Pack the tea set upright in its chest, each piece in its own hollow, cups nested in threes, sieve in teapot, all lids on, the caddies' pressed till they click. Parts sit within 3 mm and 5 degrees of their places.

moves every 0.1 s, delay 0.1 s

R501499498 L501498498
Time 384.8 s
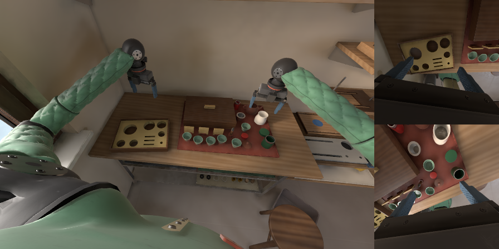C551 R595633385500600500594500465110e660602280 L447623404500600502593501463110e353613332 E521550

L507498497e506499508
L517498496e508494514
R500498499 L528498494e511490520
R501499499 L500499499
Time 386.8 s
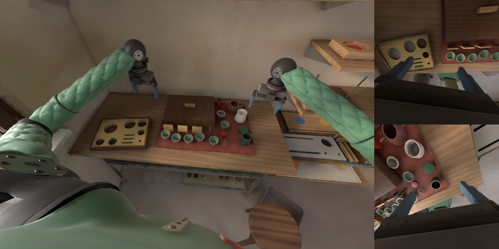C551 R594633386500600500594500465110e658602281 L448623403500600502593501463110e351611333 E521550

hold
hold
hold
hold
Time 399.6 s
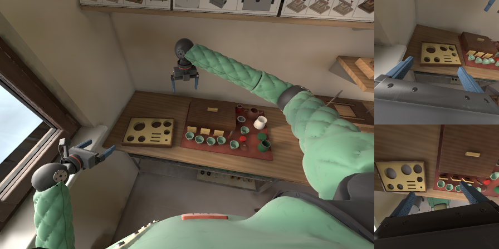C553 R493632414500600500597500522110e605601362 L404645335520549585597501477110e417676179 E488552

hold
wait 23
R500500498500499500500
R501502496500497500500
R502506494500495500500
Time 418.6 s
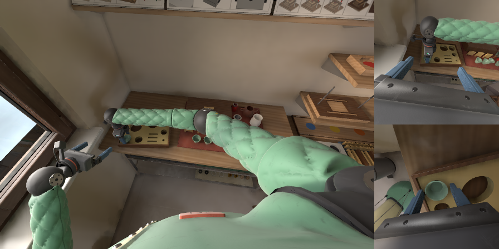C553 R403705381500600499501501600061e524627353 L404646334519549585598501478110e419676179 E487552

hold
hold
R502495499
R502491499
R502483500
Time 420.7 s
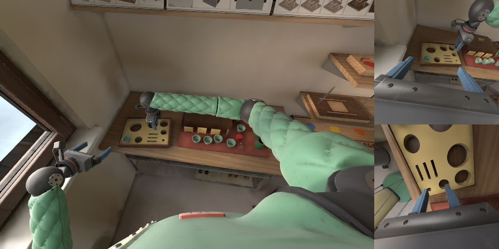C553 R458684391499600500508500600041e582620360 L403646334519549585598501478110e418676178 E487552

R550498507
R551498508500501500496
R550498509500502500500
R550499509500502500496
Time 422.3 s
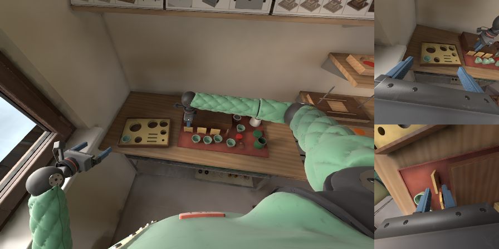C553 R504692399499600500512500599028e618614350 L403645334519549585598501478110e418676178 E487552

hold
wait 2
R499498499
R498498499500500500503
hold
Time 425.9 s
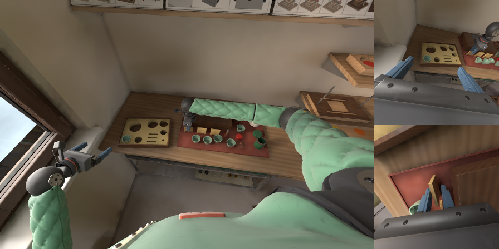C553 R503703400499600500513500599024e614620348 L403645334519549585598501478110e418676178 E487552

R500498499500500500494
hold
R500499499500500500496
hold
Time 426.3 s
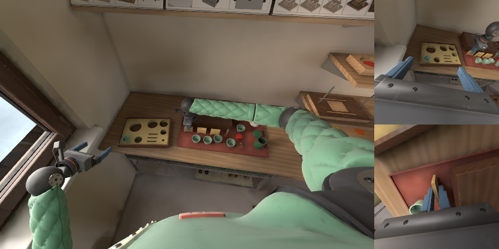C553 R503703400499600500513500599008e614620348 L403645334519549585598501478110e418676178 E487552

R500499499500500500497
hold
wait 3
R500496499
R500492499
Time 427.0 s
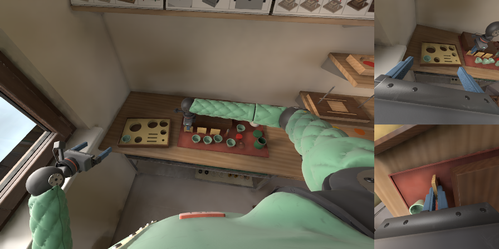C553 R503703400499600500513501599007e614619348 L403645334519549585598501478110e418676179 E487552

R500485500
R499478500
R495472499e498489509
R488469497
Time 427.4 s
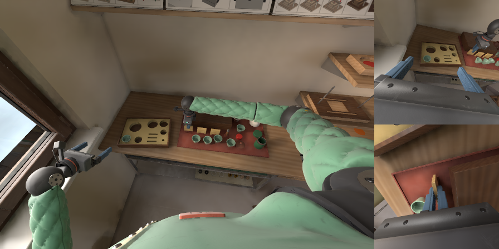C553 R503697400499600500513501599007e615616350 L403645334519549585598501478110e418676178 E487552

R475476496500498499500
R463485494500497500500
R455494493500497500500
R455497493500497500500
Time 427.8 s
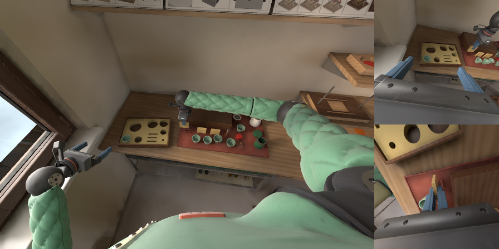C553 R493689399499600500511500599007e609615353 L403645334519549585598501478110e417676179 E487552

R453499492500497500500
R454500491501497500500
R454500491501497500500e456505510
R454499491500497500500
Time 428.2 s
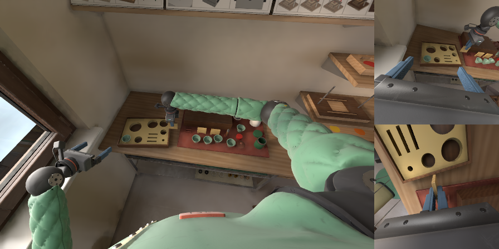C553 R475689396499600500507500600007e594619357 L403645334519549585598501478110e418676178 E487552

R454498492500497500500
R457500493500497500500
R459500494
R463502494
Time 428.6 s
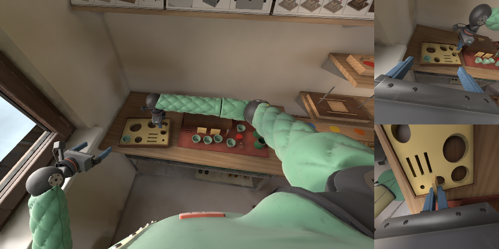C553 R457690393499600500502500600007e577621360 L403646334519549585598501478110e418676178 E487552

R473505495501499501500
R482509496
R492509498
R497506498500500500500
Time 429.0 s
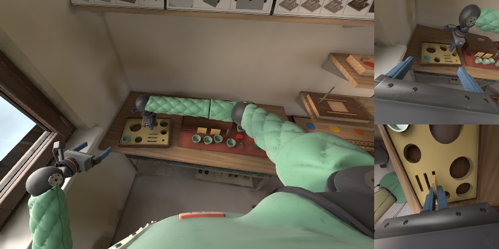C553 R444693392499600500501500600007e565624360 L403646334519549585598501478110e419676178 E487552

hold
R501500499
hold
hold
hold
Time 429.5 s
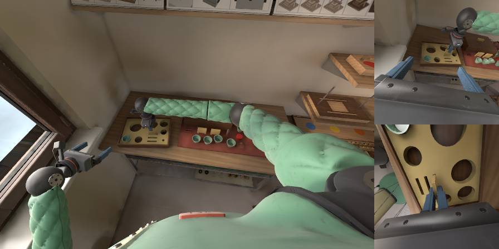C553 R443694391499600500501500600007e564624360 L403645334519549585598501478110e419676178 E487552

hold
R503499499
hold
hold
hold
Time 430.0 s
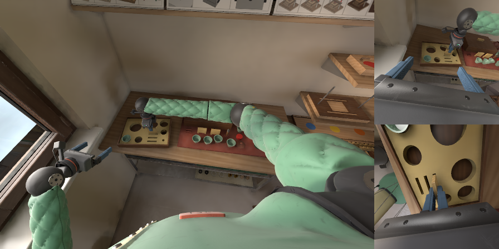C553 R444694391499600500501500600007e565624360 L403645334519549585598501478110e419676178 E487552

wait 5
R502500499
R503502498
R503504498
R502504499
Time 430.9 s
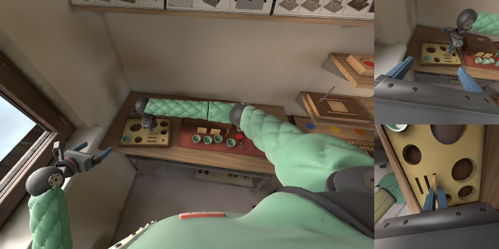C553 R444696391499600500501500600007e565625359 L403645334519549585598501478110e419676178 E487552

R502502499
R501500499
hold
hold
hold
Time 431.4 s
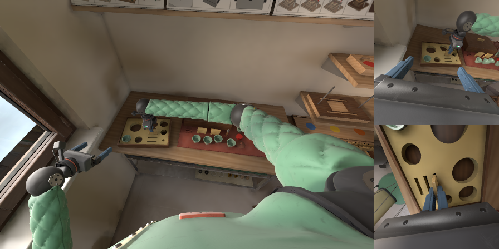C553 R444697391499600500501500600007e565625359 L403645334519549585598501478110e419676178 E487552

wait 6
R500499499
R500500499
hold
R502500499
R502500500
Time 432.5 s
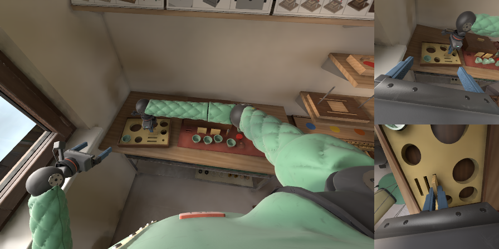C553 R444697391499600500501500600007e565625359 L403646334519549585598501478110e419676178 E487552

R501501500
R501501500
R501502499
R501503499
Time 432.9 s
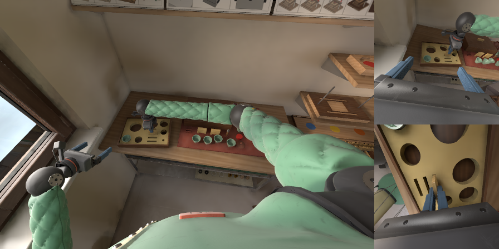C553 R444698391499600500501500600007e565626359 L403645334519549585598501478110e419676178 E487552

R501503499e495499501
R501503499
R501503500
R501504499
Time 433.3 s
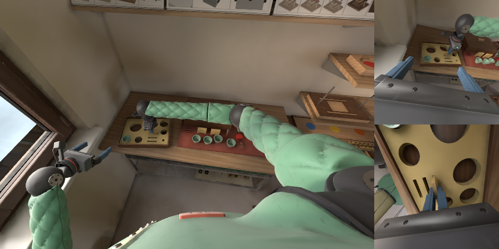C553 R444701391499600500501500600007e564626359 L403646334519549585598501478110e419676178 E487552

R501503499
R501503499
R501503500
hold
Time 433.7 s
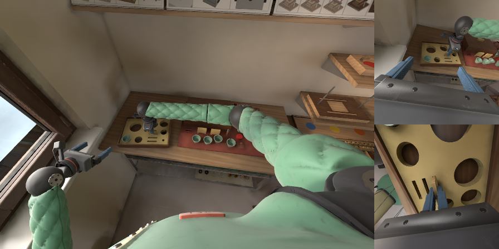C553 R444702391499600500501500600007e564626358 L403646334519549585598501478110e419676178 E487552

R501500499
R501500499
R501501499
R501500500
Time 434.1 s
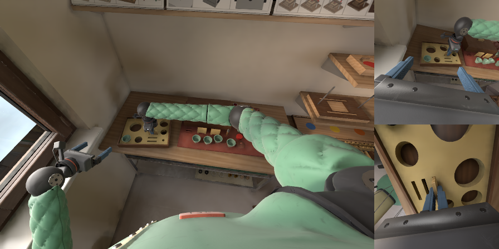C553 R444703391499600500501500600007e564627358 L403646334519549585598501478110e419676178 E487552

R501498499
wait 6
R500499499
hold
hold
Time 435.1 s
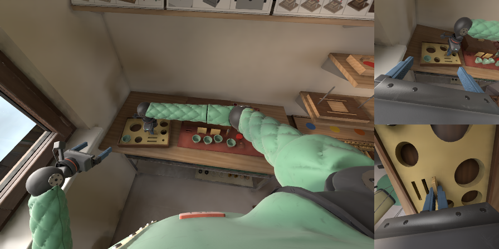C553 R444703391499600500501500600007e564627358 L403646334519549585598501478110e419676178 E487552

hold
R501498500500500500509
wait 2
R501499499
hold
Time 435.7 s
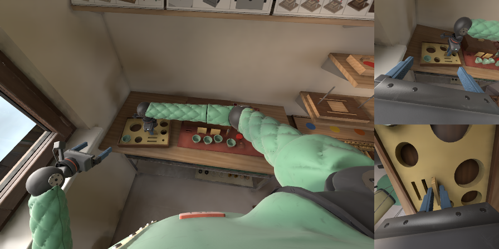C553 R444703391499600500501500600016e563627358 L403646334519549585598501478110e419676178 E487552

hold
R501498499
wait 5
R502498500
hold
hold
R501499499
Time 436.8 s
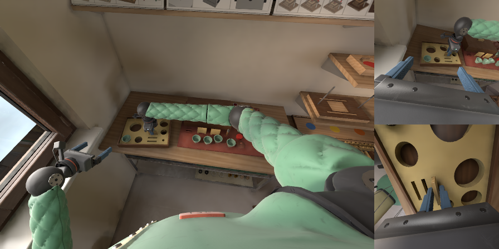C553 R444703391499600500501500600016e564627358 L403646334519549585598501478110e419676178 E487552

hold
R501496499
R501492499
R500485499
R501478499
R506470500
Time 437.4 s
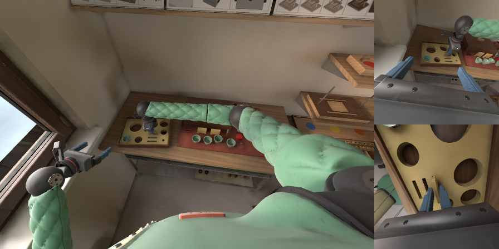C553 R444699391499600500501500600016e564625359 L403646334519549585598501478110e419676178 E487552

R515464501
R529469502500501500500
R544479502500502500504
R553490502500503500500e546493498
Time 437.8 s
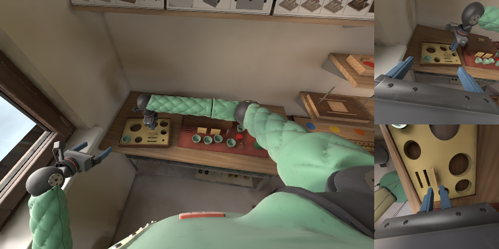C553 R452687392499600500502500600016e576621361 L403646334519549585598501478110e419676178 E487552

R554495502
R553498502499502500500
R554499503499503500500
R555500504
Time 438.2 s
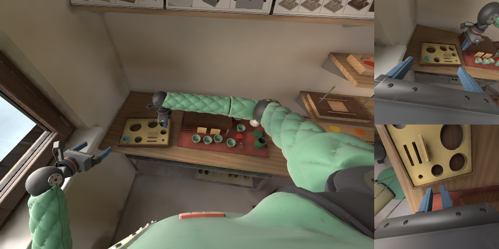C553 R473685393499600500505500600020e596618357 L403645334519549585598501478110e418676178 E487552

R555501504500502500500e544490488
R555500504500502499500
R555499504500503499500
R555500503500503500500
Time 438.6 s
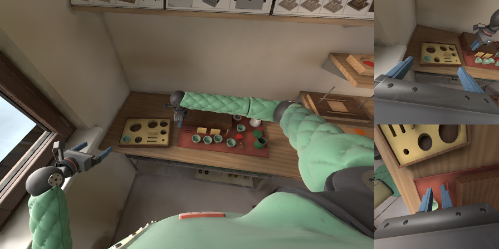C553 R493686395499600500508500600020e610615353 L403645334519549585598501478110e418676178 E487552

R553500503500503500500
R551501502
R545502501500501500500
R535508500500501500500e522492489
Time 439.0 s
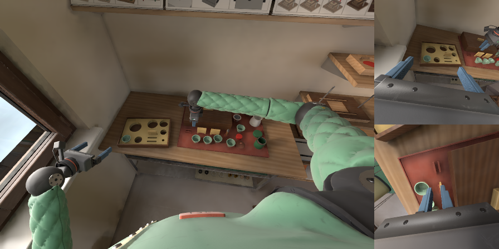C553 R514687396499600500512500599020e627611345 L403645334519549585598501478110e417676178 E487552

R523514500
R512515500
R504511499
R500505499
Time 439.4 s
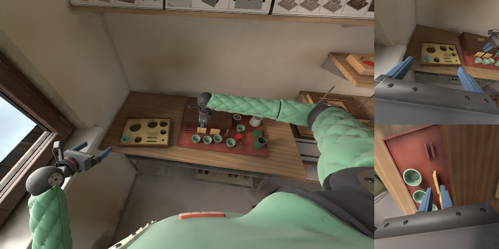C553 R525692396499600500513500599020e634609341 L402645334519549585598501478110e417676179 E487552

hold
hold
hold
hold
hold
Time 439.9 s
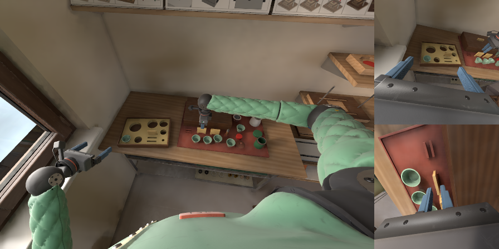C553 R526693396499600500513500599020e635609341 L403645334519549585598501478110e417676179 E487552

R498498499
hold
R498498499
hold
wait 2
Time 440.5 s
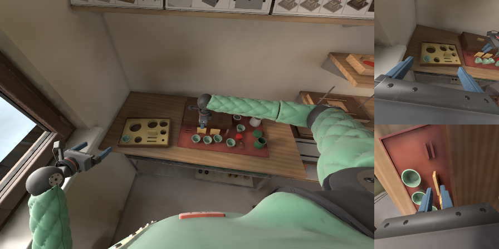C553 R525693396499600500513500599020e634609341 L403645334519549585598501478110e417676179 E487552

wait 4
R499508499
R498518500499500499500
R499524499
R499521499
R500513498
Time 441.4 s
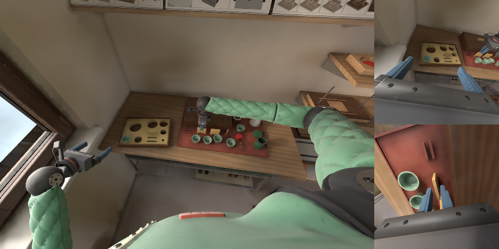C553 R525699397500600499512501599020e632612341 L403645334519549585598501478110e417676179 E487552

hold
hold
R500498499501500500494
hold
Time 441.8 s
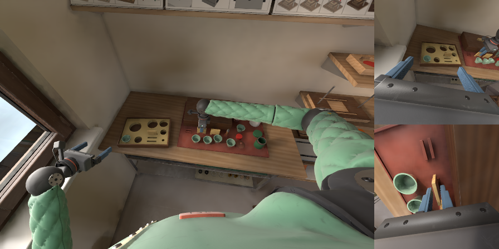C553 R525703396500600499513501599020e632614340 L403645334519549585598501478110e417676179 E487552

R499499499500500500494
R499499499500500500495
R499498499500500500497
R500498499500500500497
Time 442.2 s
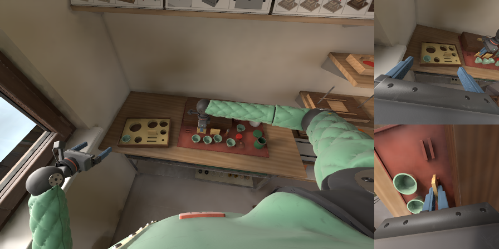C553 R525703397500600499513501599008e632614340 L403645334519549585598501478110e417676179 E487552

hold
hold
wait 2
R499495499
R499491499
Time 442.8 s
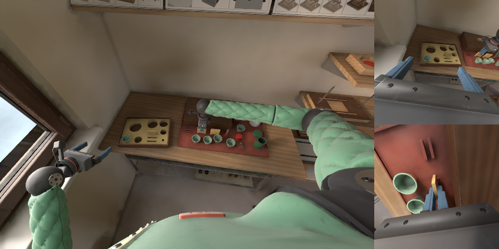C553 R525703397500600499513501599007e632614340 L403645334519549585598501478110e417676179 E487552

R500484499
R500477498
R496469498
R491466498
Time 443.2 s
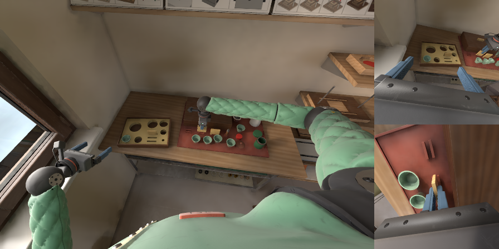C553 R525695396500600500513501599007e633611341 L403645334519549585598501478110e417676179 E487552

R478468497500499500500e488493513
R468476495
R459486493500498500500
R456495492
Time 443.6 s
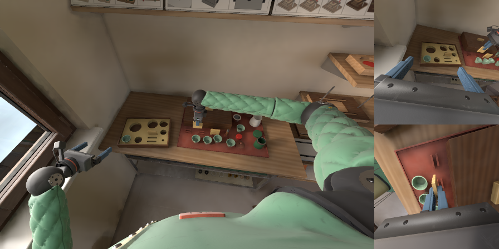C553 R515686395500600500512501599007e630609345 L402646334519549585598501478110e417676179 E487552

R455497492500498500500
R455497490500497500500
R454498489500497500500
R454499490500498500500e459509515
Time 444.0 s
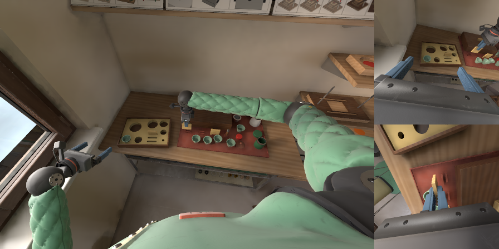C553 R495685392500600499508501600007e613615352 L403646334519549585598501478110e418676178 E487552

R455499492500498500500
R455497492500498500500
R454498492500498500500
R454499493501498500500
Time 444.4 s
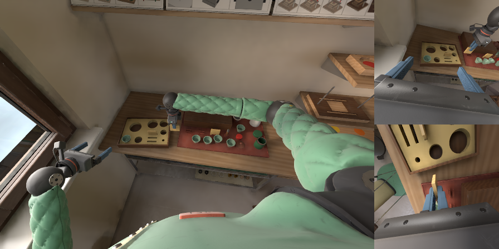C553 R479685389500600499505501600007e601618356 L403646334519549585598501478110e418676178 E487552

R456500493501498500500
R457499491500498500500
R457499491500498501500e457504507
R456500491500498501500
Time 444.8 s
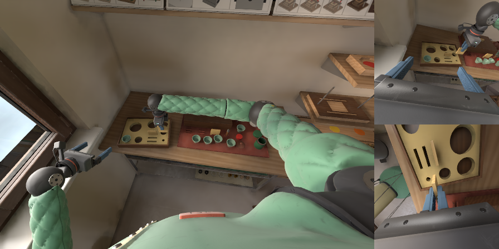C553 R460685386500600499502501600007e584621359 L403646334519549585598501478110e418676178 E487552

R461505494
R467511495
R479516496
R490517498
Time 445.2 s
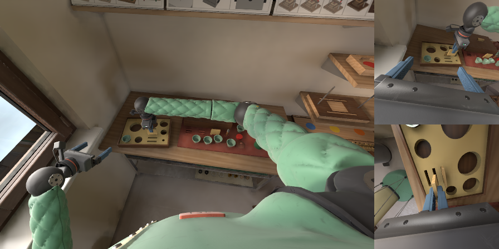C553 R445690384500600499501501600007e567624360 L403646334519549585598501478110e419676178 E487552

R498514499
R500508499
R502503500
R501500500
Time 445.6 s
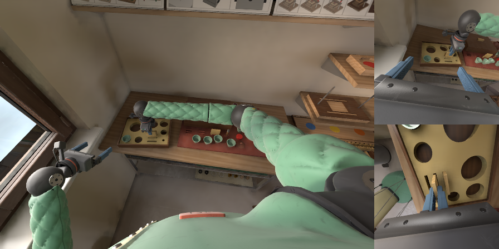C553 R443695384500600499501501600007e565626359 L403646334519549585598501478110e419676178 E487552

hold
hold
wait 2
R502498499
R503498499
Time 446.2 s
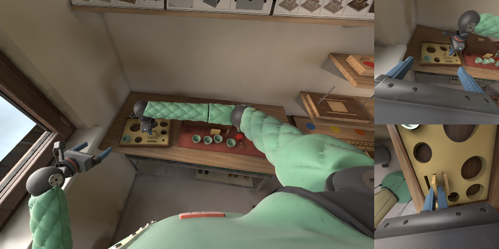C553 R444695384500600499501501600007e566626359 L403646334519549585598501478110e419676178 E487552

hold
hold
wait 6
R502499500
R502501499
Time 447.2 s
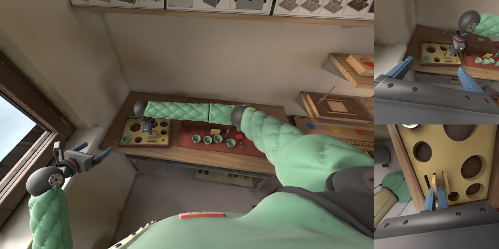C553 R444695384500600499501501600007e566626359 L403646334519549585598501478110e419676178 E487552

R502503499
R501504499
R501503499
R501503499
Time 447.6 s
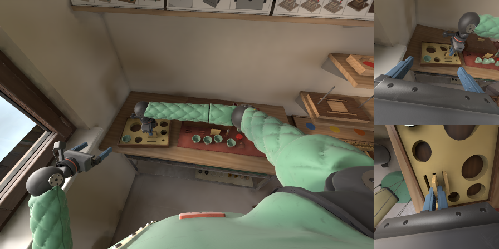C553 R444696384500600499501501600007e566626358 L403646334519549585598501478110e419676178 E487552

R501503499
R501502498
R501501498
R501501499
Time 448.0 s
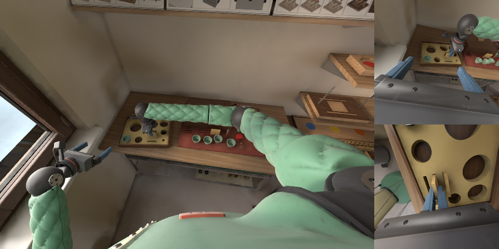C553 R444698384500600499501501600007e566627358 L403646334519549585598501478110e419676178 E487552

R501502500
R502502500
R502503499
R501504499
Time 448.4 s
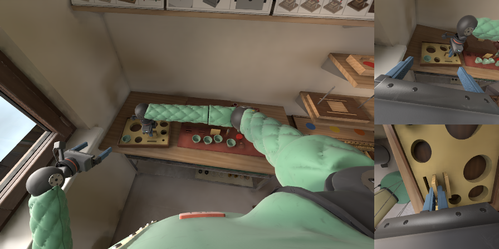C553 R444699384500600499501501600007e566628357 L403646334519549585598501478110e419676178 E487552

R501504499
R501504499
R501504499
R501504499
